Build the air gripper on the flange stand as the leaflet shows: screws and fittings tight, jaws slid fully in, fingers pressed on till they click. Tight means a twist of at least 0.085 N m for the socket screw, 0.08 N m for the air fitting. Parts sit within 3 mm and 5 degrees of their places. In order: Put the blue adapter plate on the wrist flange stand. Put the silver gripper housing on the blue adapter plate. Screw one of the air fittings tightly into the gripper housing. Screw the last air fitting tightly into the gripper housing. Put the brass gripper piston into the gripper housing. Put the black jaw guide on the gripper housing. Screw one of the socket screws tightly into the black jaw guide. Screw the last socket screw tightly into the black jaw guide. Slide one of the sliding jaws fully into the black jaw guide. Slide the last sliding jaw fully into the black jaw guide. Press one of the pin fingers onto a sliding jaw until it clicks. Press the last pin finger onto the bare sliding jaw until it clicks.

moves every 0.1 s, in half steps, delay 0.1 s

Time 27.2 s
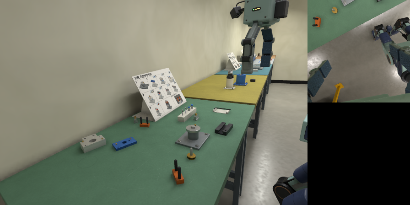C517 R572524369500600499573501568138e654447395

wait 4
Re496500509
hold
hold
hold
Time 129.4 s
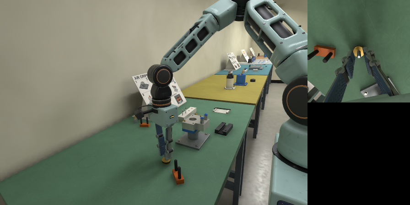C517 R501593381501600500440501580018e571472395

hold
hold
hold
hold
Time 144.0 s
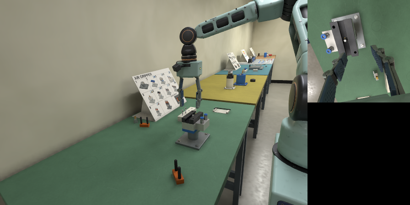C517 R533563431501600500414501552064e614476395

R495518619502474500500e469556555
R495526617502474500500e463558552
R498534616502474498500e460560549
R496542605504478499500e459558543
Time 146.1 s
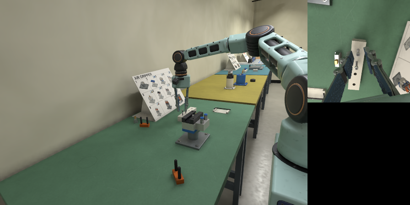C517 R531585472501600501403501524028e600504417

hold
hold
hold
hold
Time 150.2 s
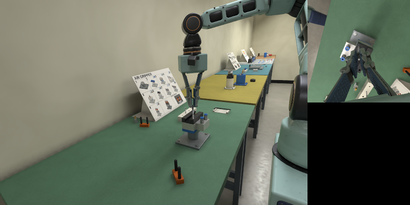C517 R531556405501600501400501494008e619475391

hold
R502514500
R502528500
R502536500
R502538500
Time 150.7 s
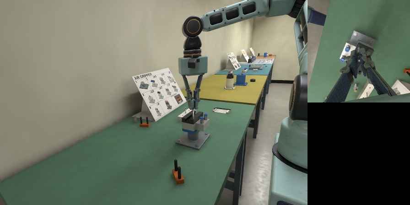C517 R532559405501600501400501494008e618476392

R502536500
R500532502
R498518502
hold
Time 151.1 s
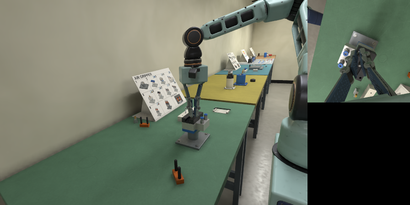C517 R532567406501600501400501495008e618477394

hold
R500500502500546500500
R500500500500592500500
R500500500502608500500e475446452
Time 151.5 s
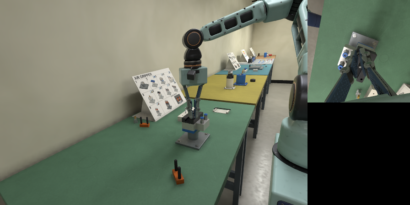C517 R532568406501600500400501509008e617475393

R500500502502612500500
R500500502500612498500
R500500502500610498500
R500500502500612498500
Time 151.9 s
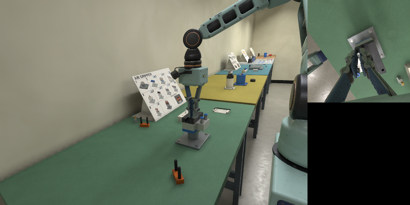C517 R533568406501600499440501580008e610464382

R500500502502610498500e456462444
R500500502502612498500
R500500502500610500500
R500500502500610500500
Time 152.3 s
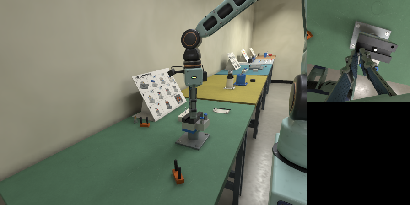C517 R534568406501600499520501598008e600455370

R500500502500610498500e457480459
R500500502500610498500
R500500502502610498500e471490470
R500500502502612498500
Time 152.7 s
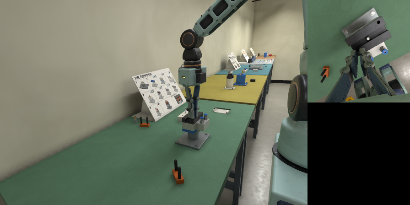C517 R534568405500600498586501550008e591450360

R500500502500610500500
R500500500500610500500
R500500500502610500500
R500500500502610500500e492496488
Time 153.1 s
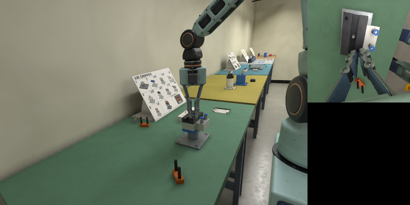C517 R534568404499600499595501468008e586449355

R500500500500610500500
R500500500500612500500
R500500500500610500500
R500500500500612500500
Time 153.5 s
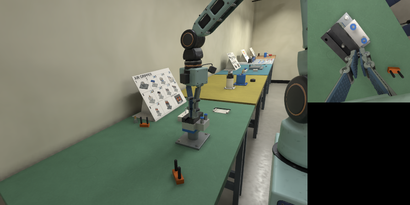C517 R533568404499600500540501408008e584448353

R500502500500604500500
R500502502500566500500
R500502502500522498515
R500502502500502498510
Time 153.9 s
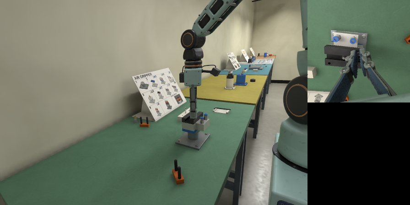C517 R532568404499600501471501404008e582448352

hold
hold
hold
hold
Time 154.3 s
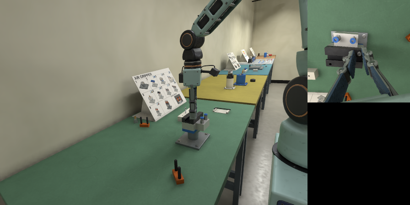C517 R532568405500600501470501405018e582448352

hold
R500500498500454500500
R500500498500406502500e509502506
R500500500500390500500
R500500502500388500500
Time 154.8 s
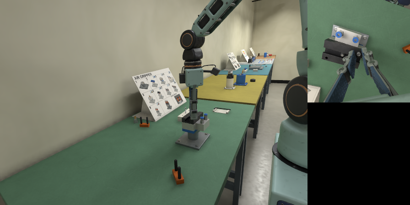C517 R532568404499600501504501400018e583448352

R498500500500388500500
R500500500498388500500e512502511
R502500500498388500500
R502500500500390500500e516502513
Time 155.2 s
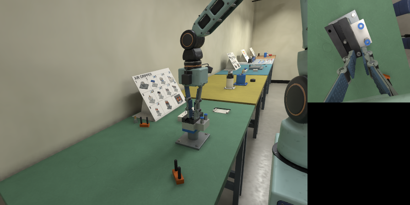C517 R533568404499600500578501437018e585449354

R498500500500388500500
R500498500500388500500
R498500500500390500500e521506518
R500500498500390500500
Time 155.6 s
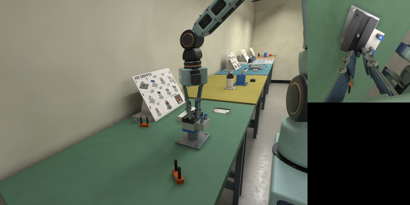C517 R534568404500600499600500506018e588449357

R502500500498390500500e533512531
R502500500498390500500
R500500502500388500500e544520545
R500500500500388500500
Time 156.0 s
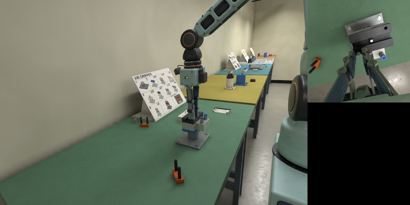C517 R534568405501600499553501584018e595452364

R500500500500390500500
R500502500500390500500e548538556
R502502500500390500500
R502500500500388500500
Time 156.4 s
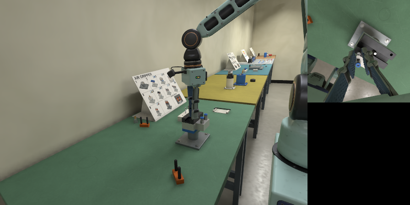C517 R533568406501600500472501596018e605458375

R500500498500390500500
R498500500500390500500
R498500500500390500500
R500502500500398500500e525558552
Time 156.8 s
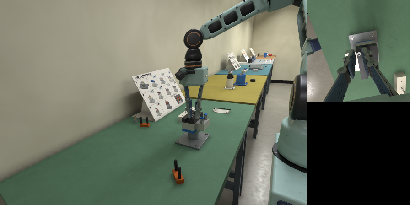C517 R532568406501600501409500542018e615469387

R500502500500436500500
R500500500500478500482
hold
hold
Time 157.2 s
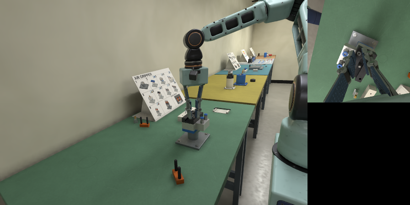C517 R532568406500600501400500494016e618477394

hold
hold
hold
hold
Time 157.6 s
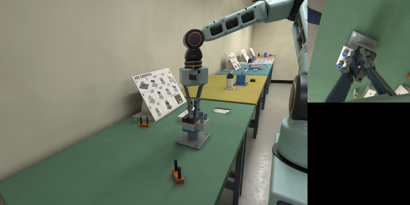C517 R532568406500600501400500494008e618477394

hold
R500502500500548500500
R500502500500594500500
R500502500500610498500
R500502502500612498500
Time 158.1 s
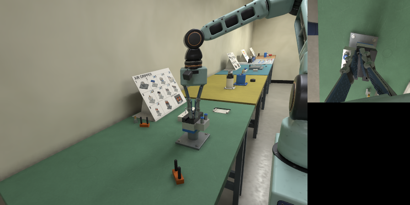C517 R532568406500600501404500528008e616472389

R500502502500612500500e461452450
R500502502500610500500
R500502502500612500500
R500502502500610498500
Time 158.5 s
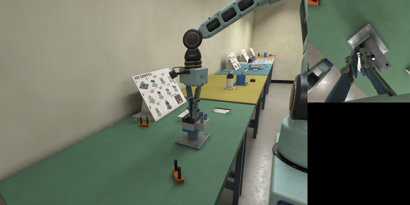C517 R533568406501600499458501591008e608460378

R500502502500610498500
R500502502500608498500e454474452
R500502502502612498500
R500502502502612498500
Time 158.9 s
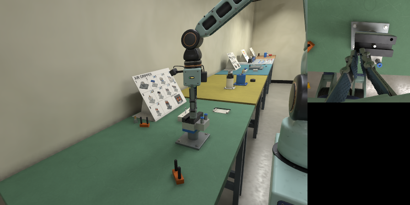C517 R534568406500600498539501592008e597453366

R500502502500612498500e466486467
R500502502500608500500
R500502500502610500500e478492477
R500502500502610498500
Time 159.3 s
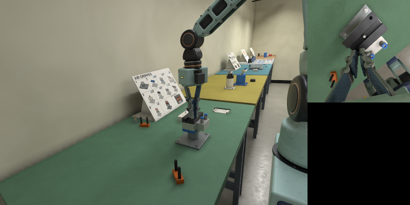C517 R534568405499600498595501531008e589450358

R500502500500612500500
R502502500500612500500
R502502500500612500500
R502502500500610500500
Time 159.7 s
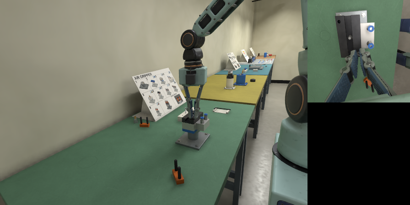C517 R534568404499600500586501449008e585449354

R502502500500610500500
R502500498500612500500e496500497
R500502498500610500500
R500502500500604500500
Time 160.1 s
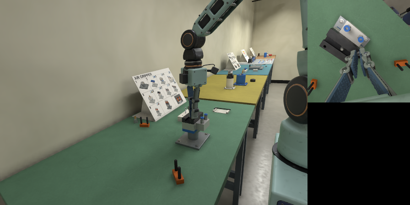C517 R532568404499600501519501402008e583448352

R500502500500564500500
R500502500500522500514
R500502500500502500510
hold
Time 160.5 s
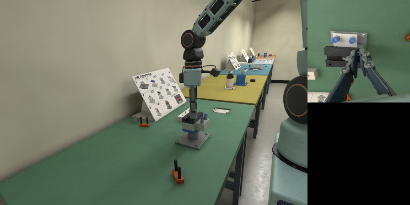C517 R532568404499600501470501405008e583448352

hold
hold
hold
R500500500500454500500
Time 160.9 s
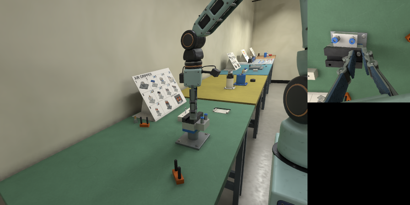C517 R532568404499600501470501405018e583448352

R500500500500406500500
R500500500500390500500
R500500502500390500500e510504512
R500500502500388500500
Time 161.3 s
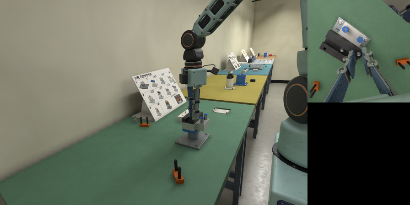C517 R533568404499600501525501403018e583448352

R502500500500388500500
R498500498500390500500e512502511
R498500500500390500500
R500500502500390500500
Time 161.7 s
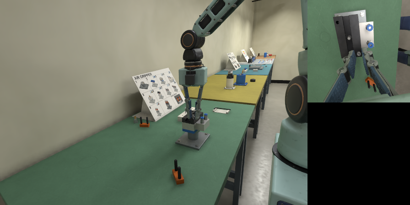C517 R533568404499600500589501455018e586449355

R502500500500390500500e519504516
R502500500500388500500
R502500500500388500500e528508526
R498500500500390500500
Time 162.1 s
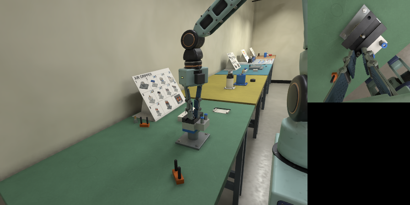C517 R534568405499600499588501547018e590450358

R500500498500390500500e536514536
R500500498500390500500
R500500500500390500500e546526548
R500500500500390500500
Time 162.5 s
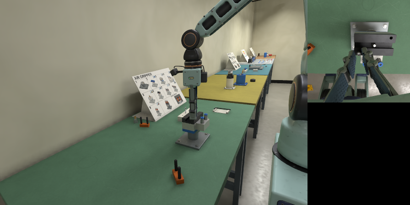C517 R534568406500600499524501597018e597453365

R500500500500388500500
R500500500500390500500e545542560
R500502500500390500500
R500502502500390500500
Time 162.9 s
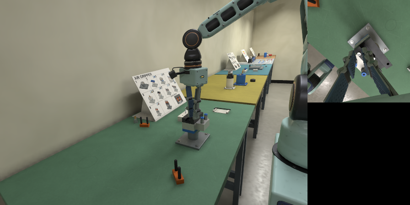C517 R533568406501600499452501588018e608461378

R500500500500388500500
R500500500500390500500
R500502500500398500500
R498502500500438500500e512536533
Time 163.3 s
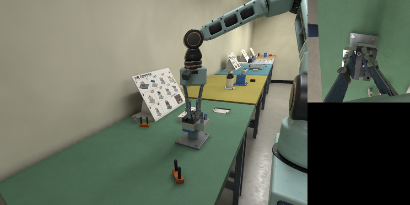C517 R532568406501600500401501512018e616472390

R498500500500478500482
hold
hold
hold
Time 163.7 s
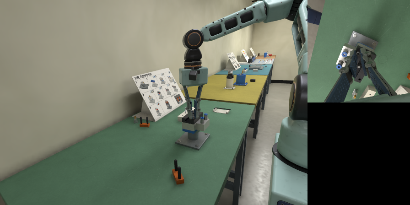C517 R532568406501600501400501493011e618477394

hold
hold
hold
hold
R500500500500548500500
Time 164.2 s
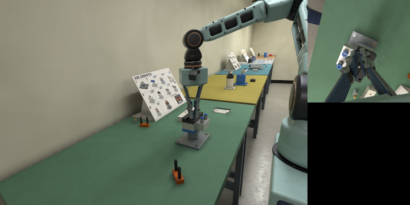C517 R532568406501600501400501494008e618477394

R500500500500594500500
R500502498500610498500
R500502498500610498500
R500502498500612500500e464450444
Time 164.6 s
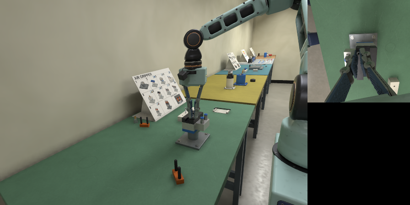C517 R532568406501600500412501548008e613468386

R502502498500612500500
R502502498500612498500
R500502498500610498500
R500502500500610498500e453468450
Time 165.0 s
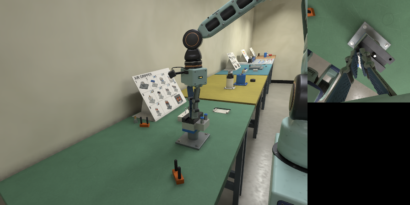C517 R534568406500600499478501598008e605457373

R500502500500610498500
R502502500500610500500
R502502500500610500500
R500502500500610498500e467490471
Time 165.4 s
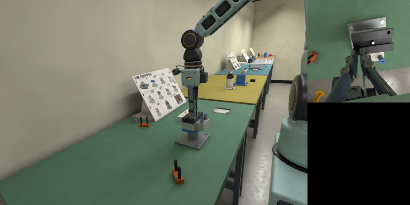C517 R534568405500600499558501581008e594451362

R500502500500608498500
R500502500500612500500
R500502502500610500500
R500502502500610500500e489498494
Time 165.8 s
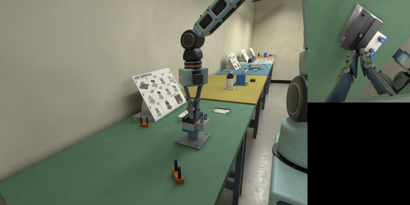C517 R534568404499600499599501510008e587449356

R500502500500610500500
R502504500500612500500
R502504500500610500500
R502504500500612500500
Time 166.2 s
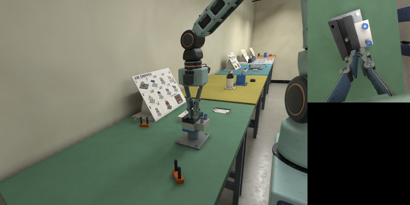C517 R533568404499600500574501432008e585449354

R502504500500612500500
R502502500500608500500
R502502500498604500500
R502502500498564498500
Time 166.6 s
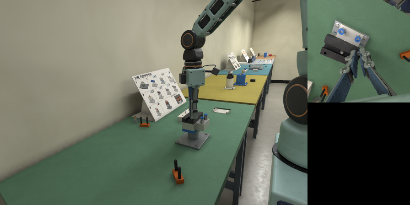C517 R532568404499600501498501400008e583448351

R500502500500522498514
R502502500500502500510
hold
R500502500
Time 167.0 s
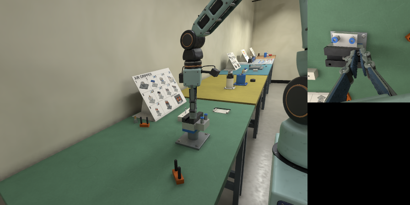C517 R532568404499600501469501405013e582448351

hold
hold
hold
R500500500500454500500e507500507
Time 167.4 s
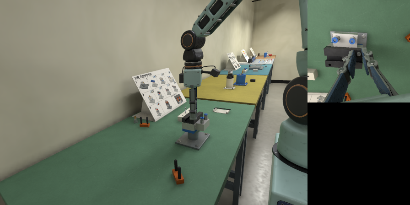C517 R532569404499600501470501405018e582448352

R500500500500406500500
R500500502500390500500
R498500500500390500500
R500500498500388500500e511502506
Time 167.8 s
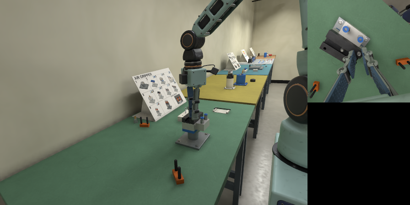C517 R532568404499600500535501406018e583448353

R502500498500388500500
R502500500500390500500
R498500500500390500500e512502511
R500500500500390500500
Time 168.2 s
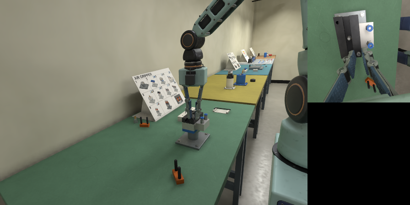C517 R534568404499600500594501465018e585449354

R500500500500390500500e519504516
R500500500500390500500
R500500502500388500500
R500500502500390500500e531510530
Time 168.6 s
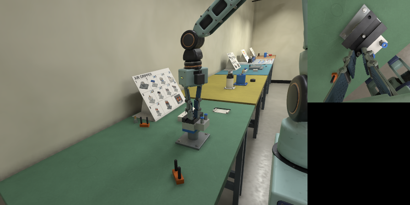C517 R534568405499600499589501546018e589450358

R500500500500388500500
R500500500500390500500
R498500500500390500500e545524552
R500502500500390500500
